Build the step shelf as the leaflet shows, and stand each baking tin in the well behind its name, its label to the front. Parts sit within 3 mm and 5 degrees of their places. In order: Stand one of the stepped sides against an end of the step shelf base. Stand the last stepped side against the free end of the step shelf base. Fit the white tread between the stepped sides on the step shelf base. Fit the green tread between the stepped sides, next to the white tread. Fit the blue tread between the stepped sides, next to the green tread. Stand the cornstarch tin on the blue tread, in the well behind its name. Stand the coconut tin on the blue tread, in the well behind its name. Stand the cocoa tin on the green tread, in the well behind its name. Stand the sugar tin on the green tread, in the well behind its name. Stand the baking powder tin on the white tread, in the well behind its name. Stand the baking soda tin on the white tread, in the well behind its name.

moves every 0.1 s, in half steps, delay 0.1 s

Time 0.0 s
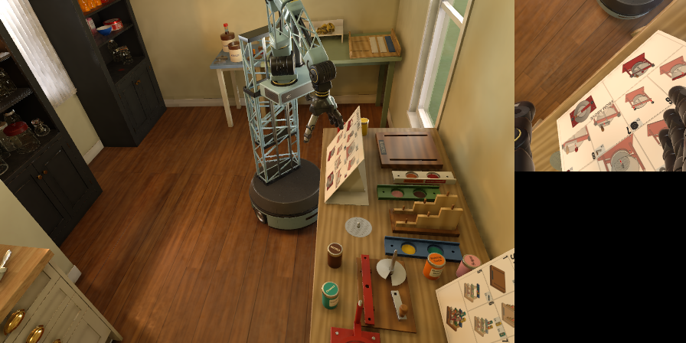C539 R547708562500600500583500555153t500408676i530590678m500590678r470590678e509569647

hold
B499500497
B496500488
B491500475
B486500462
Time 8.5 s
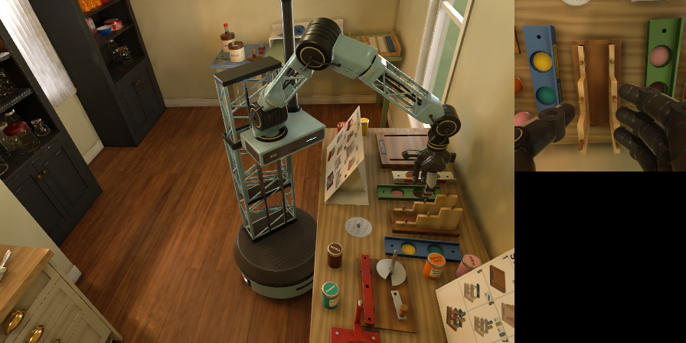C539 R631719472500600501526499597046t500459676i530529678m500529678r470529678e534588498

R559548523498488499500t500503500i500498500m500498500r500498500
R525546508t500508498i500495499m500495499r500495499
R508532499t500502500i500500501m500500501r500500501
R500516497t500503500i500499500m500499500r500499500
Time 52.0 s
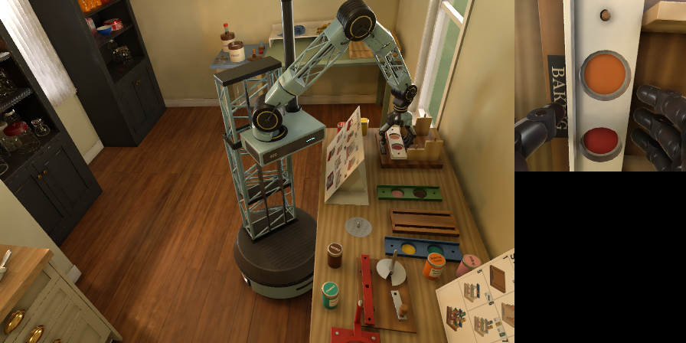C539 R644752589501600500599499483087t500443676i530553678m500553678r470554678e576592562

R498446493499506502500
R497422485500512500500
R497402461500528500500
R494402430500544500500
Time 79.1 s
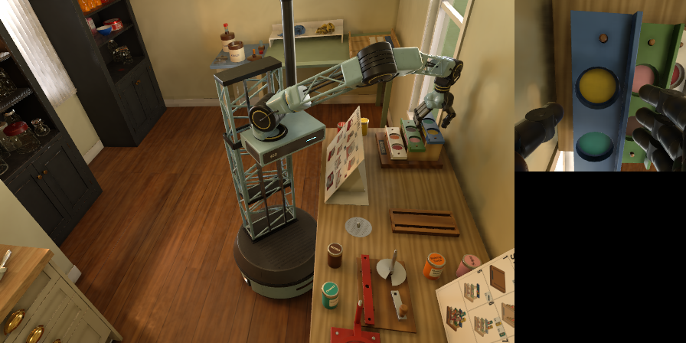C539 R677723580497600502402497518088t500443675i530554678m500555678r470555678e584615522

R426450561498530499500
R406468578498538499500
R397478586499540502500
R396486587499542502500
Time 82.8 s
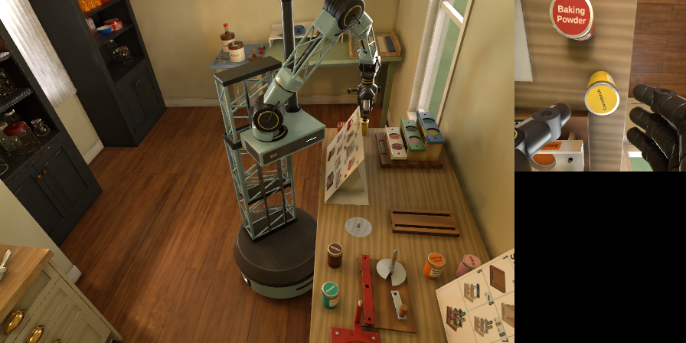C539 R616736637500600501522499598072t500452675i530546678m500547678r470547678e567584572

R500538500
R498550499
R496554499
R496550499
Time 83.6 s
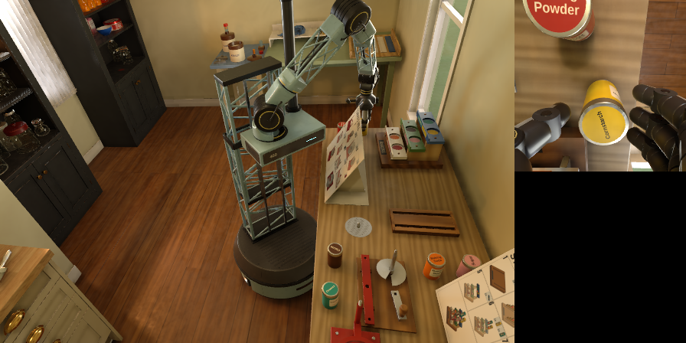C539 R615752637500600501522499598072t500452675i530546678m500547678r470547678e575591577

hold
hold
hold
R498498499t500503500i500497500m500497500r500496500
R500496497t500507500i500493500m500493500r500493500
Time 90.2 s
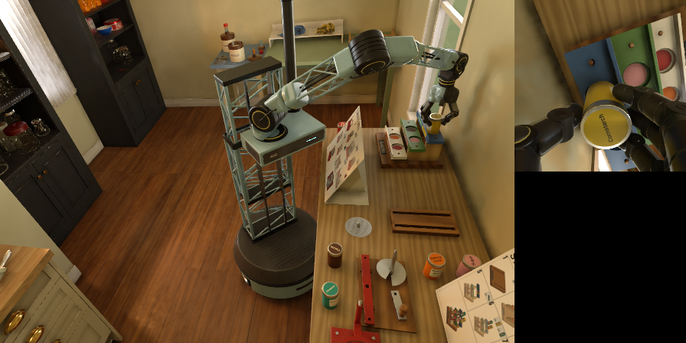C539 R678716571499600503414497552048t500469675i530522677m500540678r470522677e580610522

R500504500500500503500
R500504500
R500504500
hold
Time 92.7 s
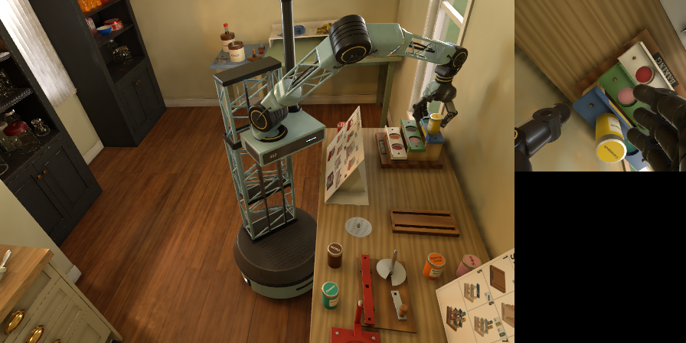C539 R659703548499600503447497585076t500452676i530547678m500550678r470547677e554589514

R401508381500570503500
R399508384500570503500
R399510384499570504500
R400508385497572503500
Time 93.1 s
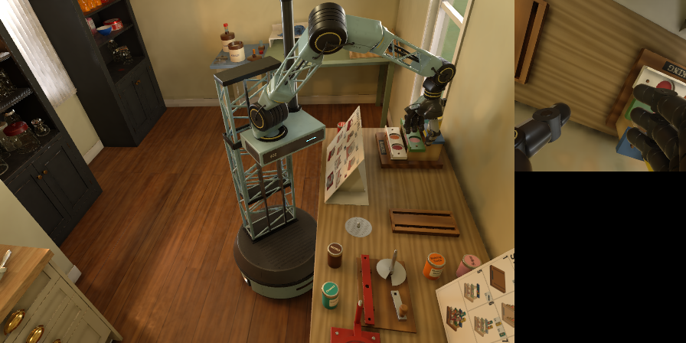C539 R639705524500600503494497600072t500452676i530547678m500547678r470547677e536579514

R400508382497574503500
R400512377499574502500
R401518375499574502500
R404522375497576503500
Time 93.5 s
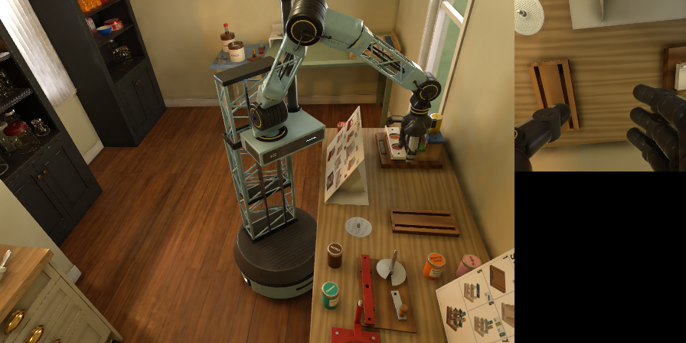C539 R619707500500600502545498589072t500452676i530547678m500547678r470547677e523573515

R404520378497576503500
R403518379499576502500
R401516378499576502500
R401516381499576502500
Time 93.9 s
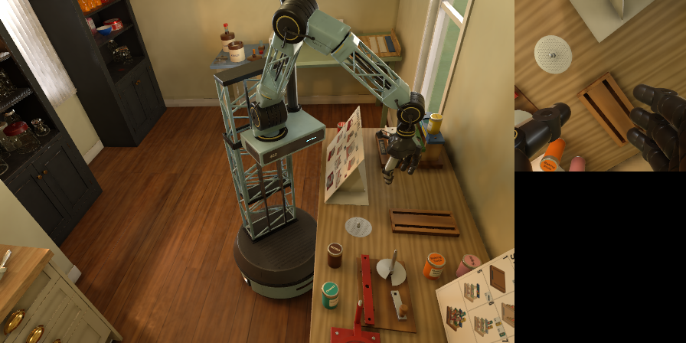C539 R599711475500600502585499553072t500452676i530547678m500547678r470547677e516571514

R403516382497574503500
R403516382496574502500
R403516382497574500500
R403518382497574500500
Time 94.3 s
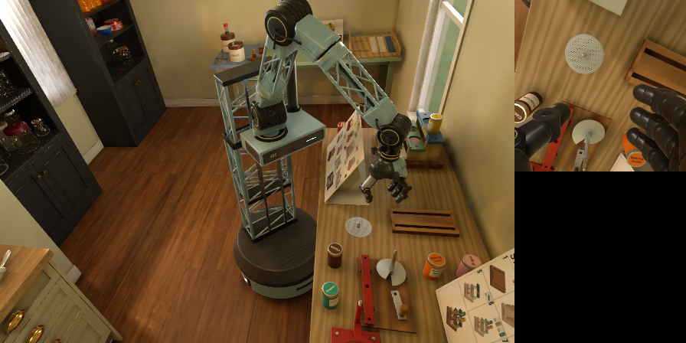C539 R579714451500600501600500503072t500452676i530547678m500547678r470547677e511573509

R403518379499572502500
R403516379499570502500
R401514378499570502500
R398516378497568500500
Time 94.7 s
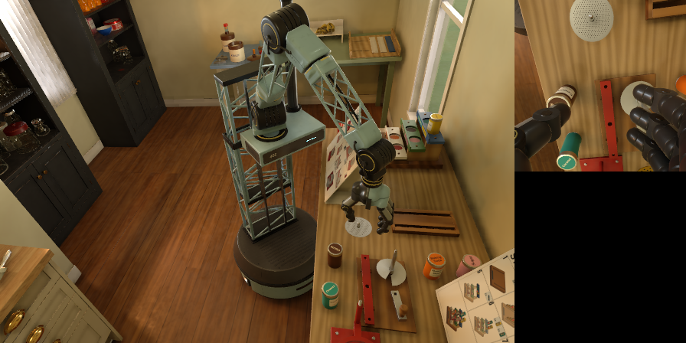C539 R559718426500600501588500453072t500452676i530547678m500547678r470547677e508577500

R401520381497566500500
R404524384497564500500e483542442
R408530389499562502500e485548437
R410538396499558502500
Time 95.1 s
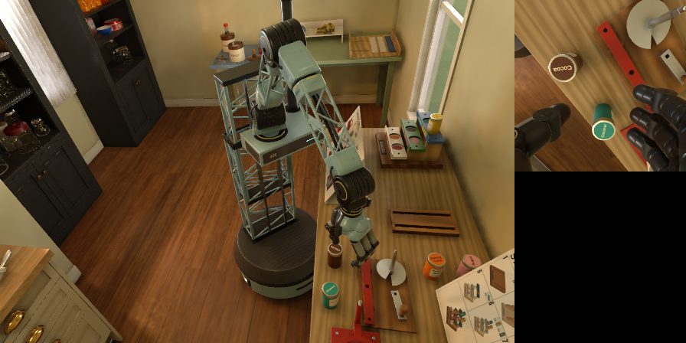C539 R539722403500600501558500418072t500452676i530547678m500547678r470547677e505586488

R435554425497542500500
R461568459497526500500
R486560488497512500500
R497538500
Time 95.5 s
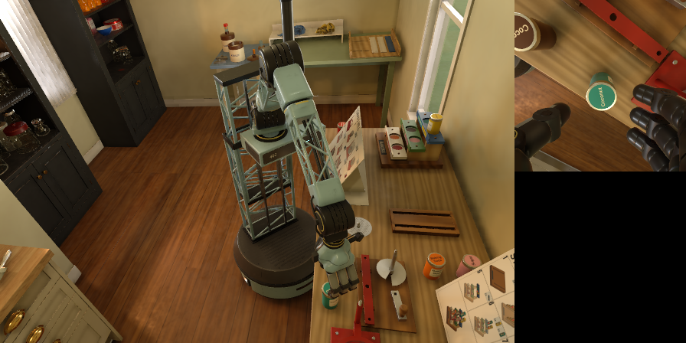C539 R527731390500600501534501406072t500452676i530547678m500547678r470547677e504594480

R500516503
hold
hold
hold
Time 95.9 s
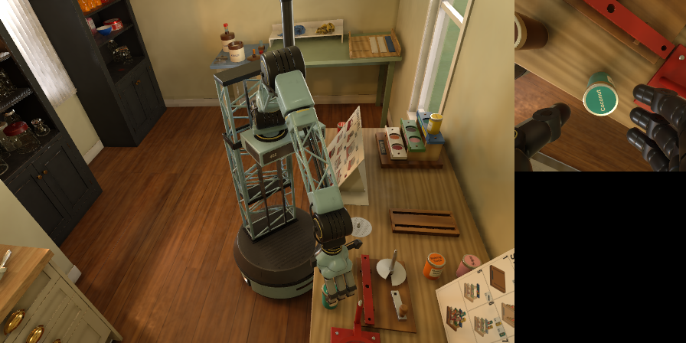C539 R526737389500600500533500406072t500452676i530547678m500547678r470547677e504595478

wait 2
R500512503
R500524506
R499544504
R497554500
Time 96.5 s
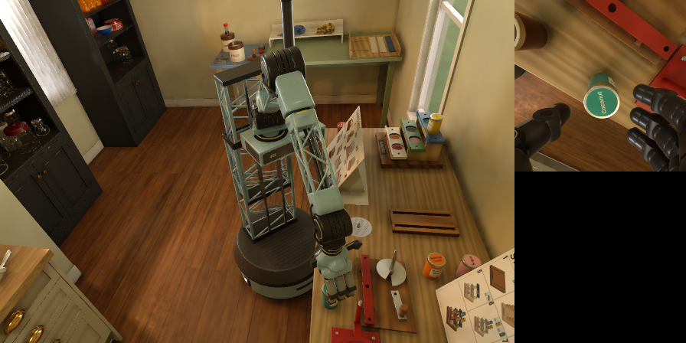C539 R527740390500600500533500406072t500452676i530547678m500547678r470547677e505597476

R497554500
R498544499
R500530500
R500522500
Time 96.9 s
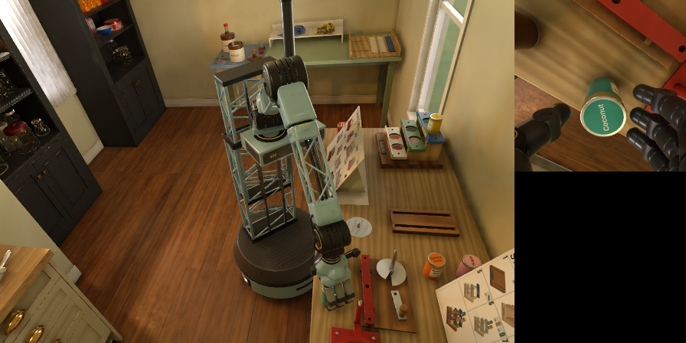C539 R526749390500600500533500406072t500452676i530547678m500547678r470547677e505601473

R502512501
hold
hold
hold
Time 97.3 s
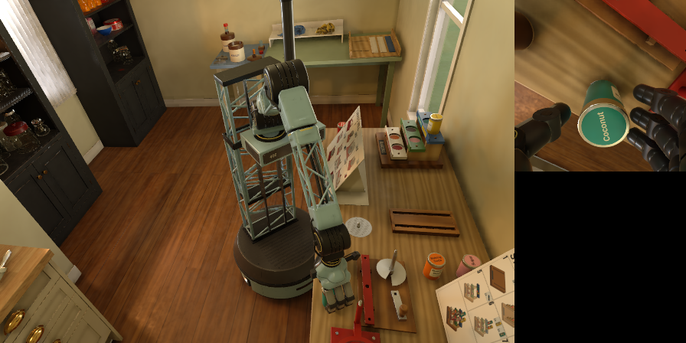C539 R526752390500600500533500406072t500452676i530547678m500547678r470547677e506603472

hold
Rt500503500i500496500m500497500r500497501
Rt500507500i500493500m500493500r500493501
Rt500510500i500490499m500490500r500490500
Rt500512500i500489500m500488500r500488500
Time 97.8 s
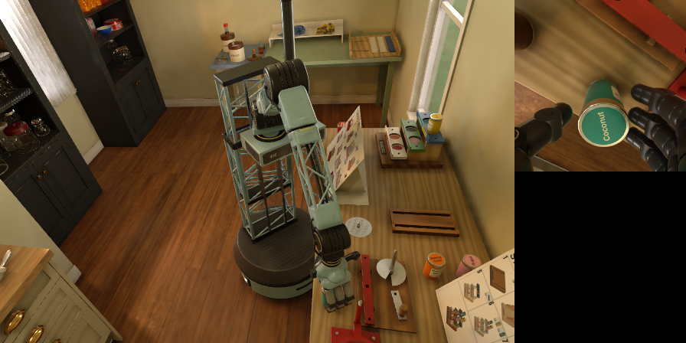C539 R526752390500600500533500406062t500457676i530541678m500542678r470541678e506603472

Rt500512500i500488500m500488500r500488500
Rt500512500i500488500m500502500r500488500
Rt500499500i500488500m500504500r500488500
Ri500488500r500488500
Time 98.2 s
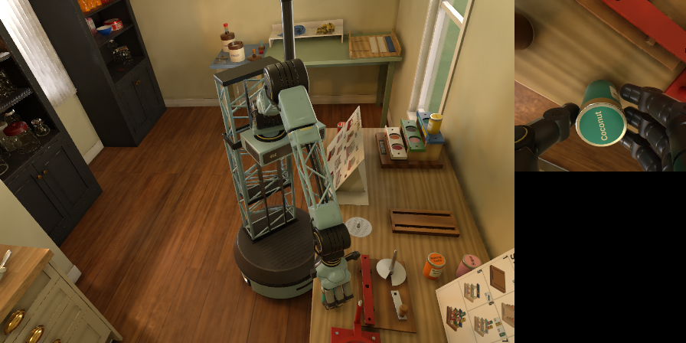C539 R526752390500600500533500406052t500466676i530528678m500540679r470527678e506603472

Ri500489500r500489500
Rt500512498i500498499m500494499r500499499
Rt500522494i500497497m500490498r500497497
R500498500t500530491i500495496m500486497r500495496
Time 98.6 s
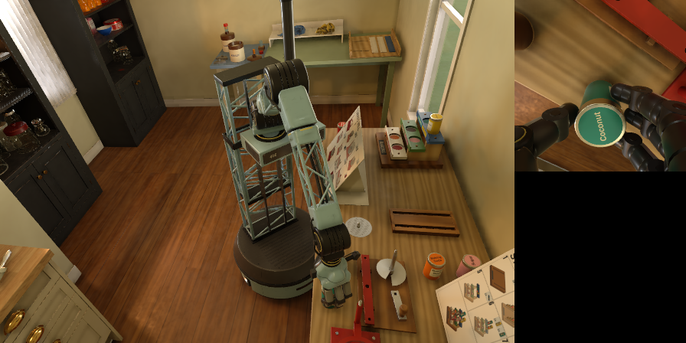C539 R526752390500600500533500406049t500466676i530523678m500539678r470522678e506603472

R498492499t500525492i500491496r500490496
R498484499i500488496m500483497r500488496
R498472499
R501460498r500489496
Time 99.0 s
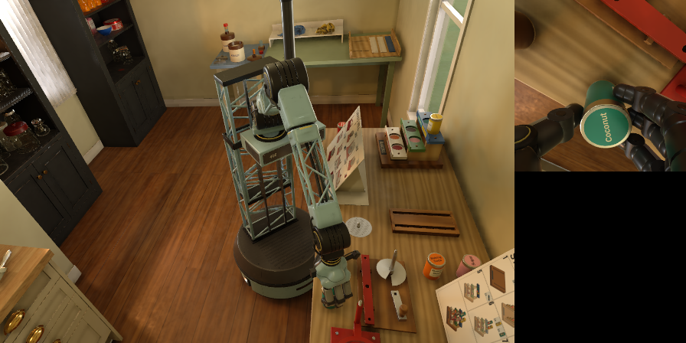C539 R526750390500600500533500406048t500469675i530523677m500540678r470522677e506602472

R501444498
R501436498
R501440498
R500454497
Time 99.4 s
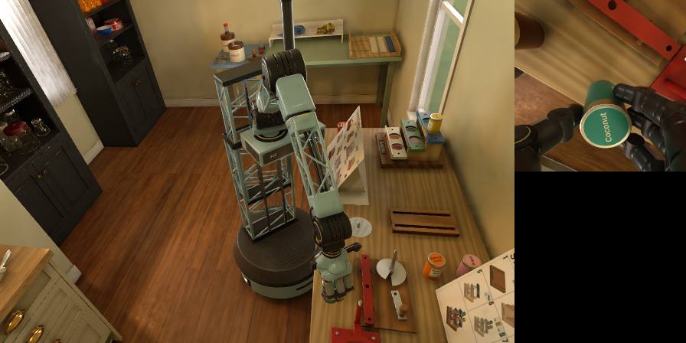C539 R526738389500600499533499406048t500469675i530523677m500540678r470522677e505596478

R500476497
R500492500
hold
hold
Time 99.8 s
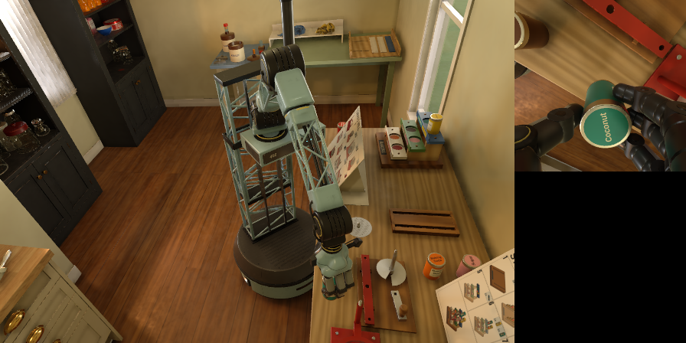C539 R526735389500600500533500406048t500469675i530523677m500540678r470522677e504595479

hold
R504480508500494500500
R513464522500488500500
R532458545500478500500
R552466572500468500500
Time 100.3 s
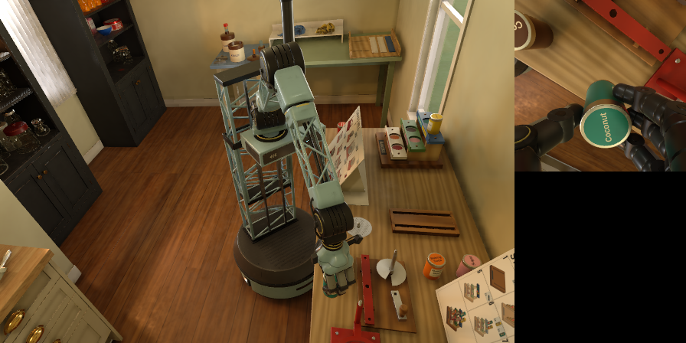C539 R527731391500600500537500407048t500469675i530523677m500540678r470522677e504592481

R572468589500456500500
R580466601501448498500
R586466609501444498500
R584466612501442498500
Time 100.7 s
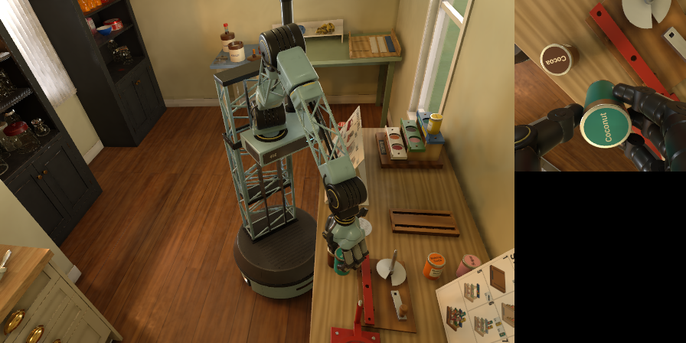C539 R543724410501600499565499424048t500469675i530523677m500540678r470522677e506581495

R582466613500442497500
R582468613500440497500
R585468613501440498500
R587466614501438498500
